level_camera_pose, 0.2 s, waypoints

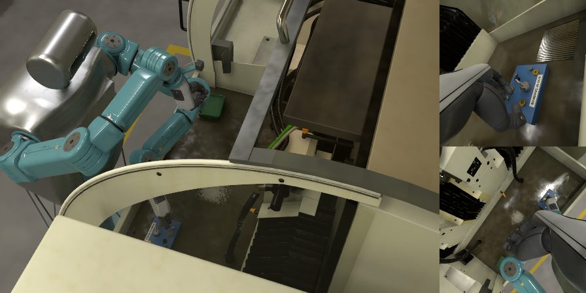R -46 1196 1109, 48 50 72, -6 84 -54, 0, tips 15 48 122, 23 49 125, 8 49 124. L -187 1625 946, 0 100 0, -53 0 85, 12, tips 18 -28 106, 17 -66 108, 6 -44 74. Base. Camera 1666, 0 79 61, 100 0 0
R488799527548550572494584446000t500500500i500500500m500500500 L453906487500600500447500585012t500500500i500500500m500500500 B500500500

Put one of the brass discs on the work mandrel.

Rt504526484i496479488m498490494 L453908487500600501447500585012i500501500
